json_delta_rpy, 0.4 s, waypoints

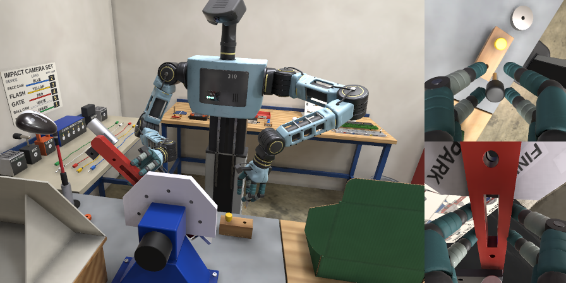R 582 -166 1116, 99 -7 13, -4 71 70, 33, tips 19 -28 130, 19 21 130, -19 20 129, -19 -29 131. L 389 150 972, -3 -27 -96, -81 -55 18, 19, tips 19 17 131, 19 -18 131, -19 -19 132, -19 19 132. Base. Camera 1203 191 1513, -90 -19 -39, -22 97 4

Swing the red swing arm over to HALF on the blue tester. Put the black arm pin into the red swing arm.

{"right": {"position": {"x": -5.6, "y": 67.3, "z": 44.3}, "rotation": {"roll": -27.9, "pitch": -2.6, "yaw": 1.1}, "grip": 0.16, "thumb": {"thumb_x": -0.8, "thumb_y": 31.9, "thumb_z": -13.4}, "index": {"index_x": 0.0, "index_y": -37.3, "index_z": -21.7}, "middle": {"middle_x": 0.0, "middle_y": -37.0, "middle_z": -22.4}, "ring": {"ring_x": 0.0, "ring_y": 45.7, "ring_z": -24.8}}, "left": {"position": {"x": -1.5, "y": 20.8, "z": 6.8}, "rotation": {"roll": -13.6, "pitch": 19.3, "yaw": 36.5}, "thumb": {"thumb_x": 0.0, "thumb_y": 0.2, "thumb_z": 0.1}, "index": {"index_x": 0.0, "index_y": 0.5, "index_z": 0.1}, "middle": {"middle_x": 0.0, "middle_y": 4.6, "middle_z": -2.4}, "ring": {"ring_x": 0.0, "ring_y": -5.0, "ring_z": -2.0}}, "base": {"forward": 0.1, "left": 0.0, "turn_left": 0.0}}
